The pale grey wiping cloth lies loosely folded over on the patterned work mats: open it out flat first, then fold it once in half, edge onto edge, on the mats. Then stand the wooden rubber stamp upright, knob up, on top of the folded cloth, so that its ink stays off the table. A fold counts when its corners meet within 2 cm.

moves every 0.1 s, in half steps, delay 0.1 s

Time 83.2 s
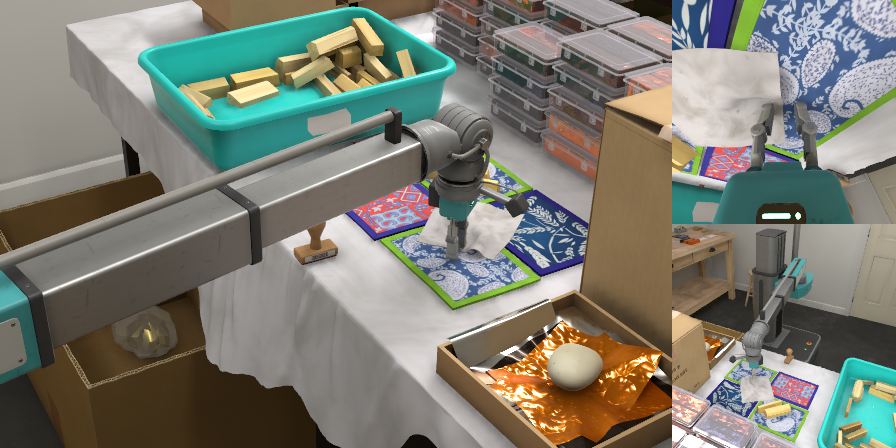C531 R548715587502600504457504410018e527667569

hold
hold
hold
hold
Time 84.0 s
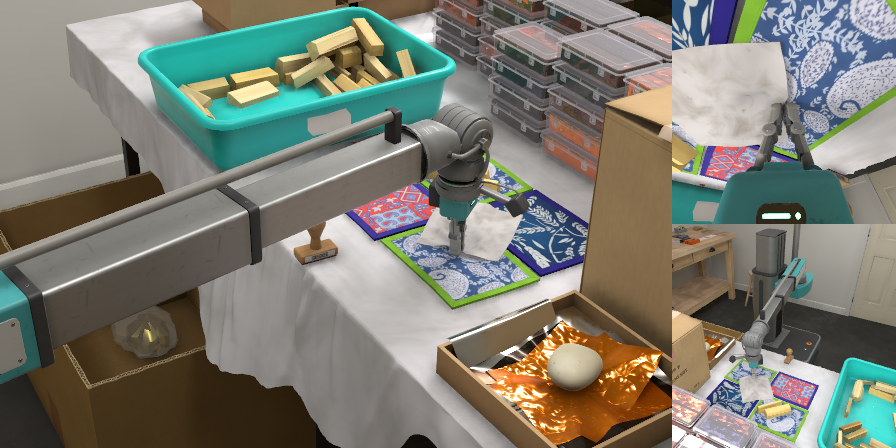C531 R549715587502600504457505410002e528667569

R499476502e499474502
R498462501e498462499
R498460499e500462500
R500472500e500472500
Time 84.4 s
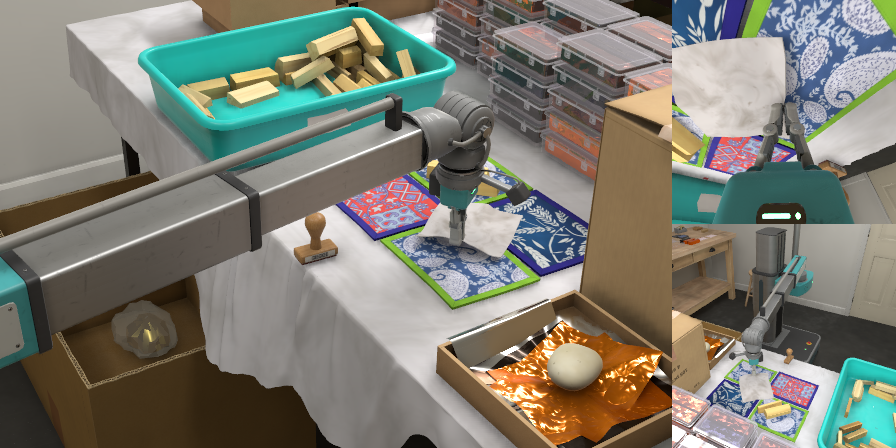C531 R548708587502600504457505410001e527660569

hold
hold
hold
hold
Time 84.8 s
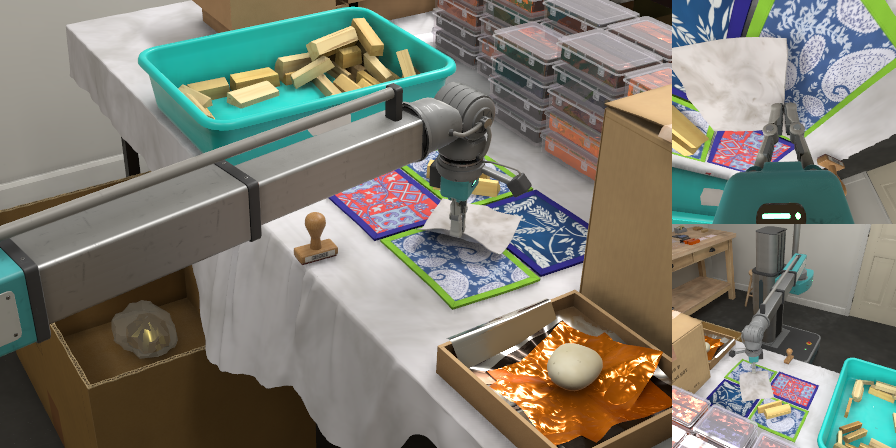C531 R548707587502600504457505410001e527659569

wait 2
R505498512
R511498526
R517500541498500501500
R522500551
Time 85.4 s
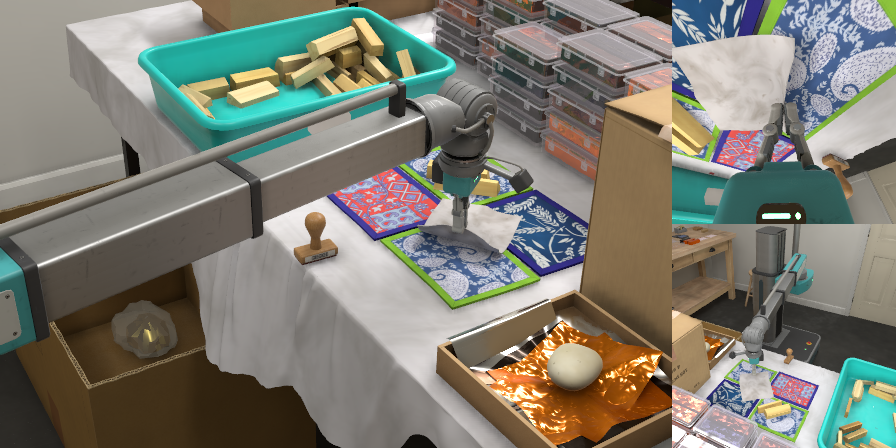C531 R551707592502600503457504410001e530658575

R525500556498498501500
R524500558
R524500558
R522500557498500499500
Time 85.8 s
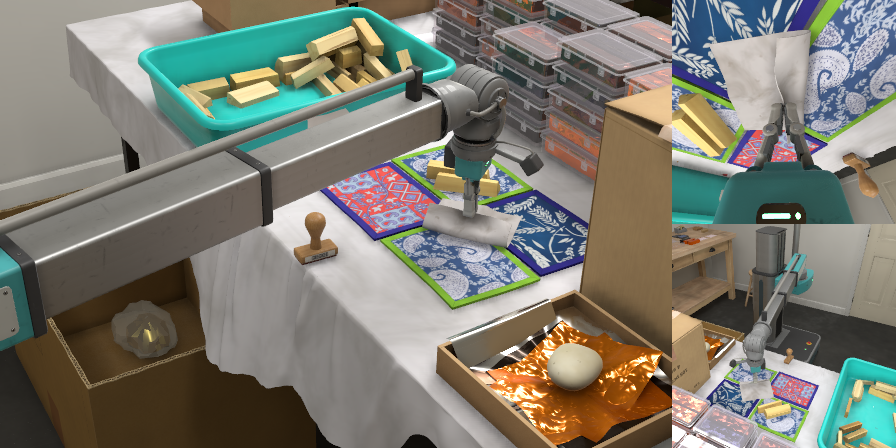C531 R556707604501600502458502409001e536658587

R523500555
R522500553498498501500
R515500540
R506500521500500500500
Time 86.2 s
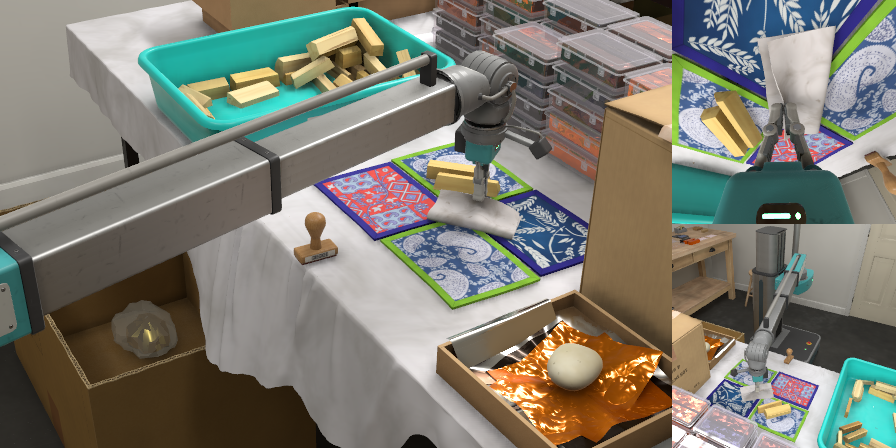C531 R561707616500600500458500409001e541658598

hold
hold
hold
hold
R503500505503500497500
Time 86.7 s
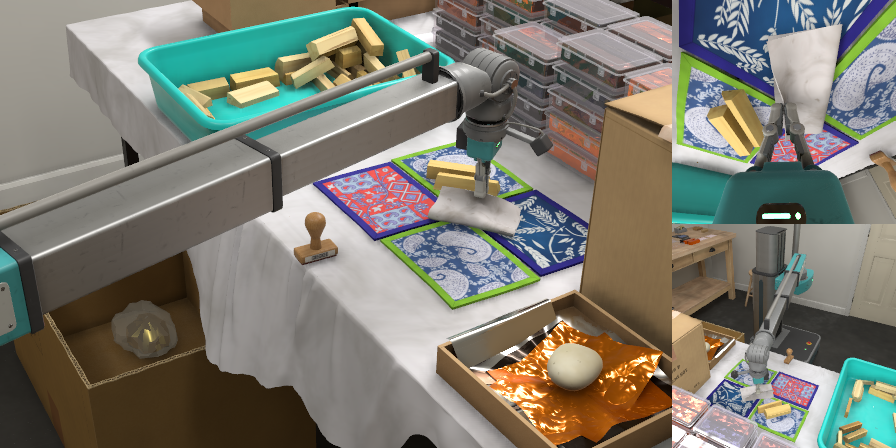C531 R561707616501600500458501409001e541658599

R503500509506500494500
R502500507
hold
R500500500501500498500
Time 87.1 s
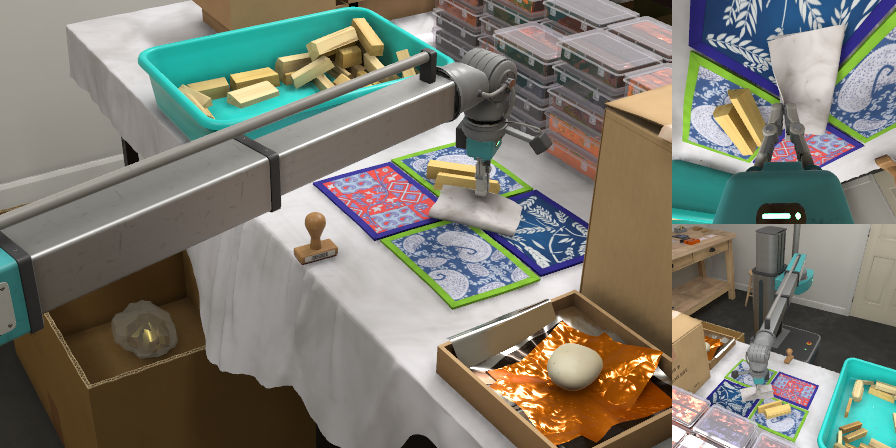C531 R561707617504600503458504409001e540658599

hold
hold
hold
R500502500
R500514500e502514501
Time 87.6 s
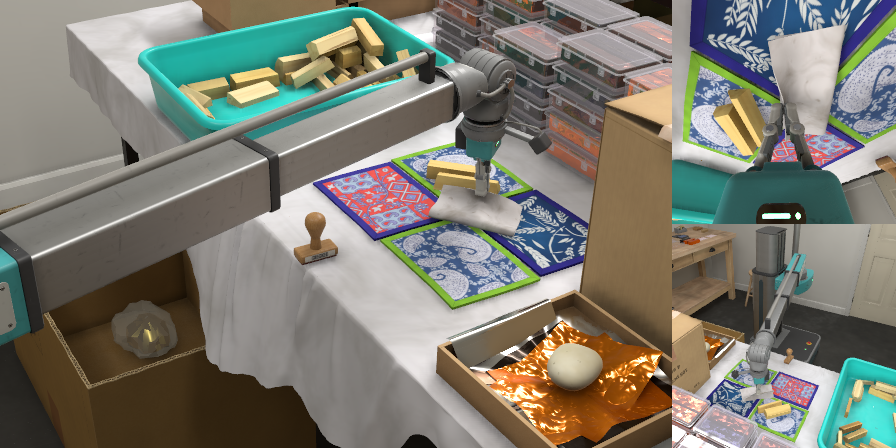C531 R561708617504600503458505409001e540659599

R500528500e502528501
R500536500e502536501
R500530500e502530501
hold
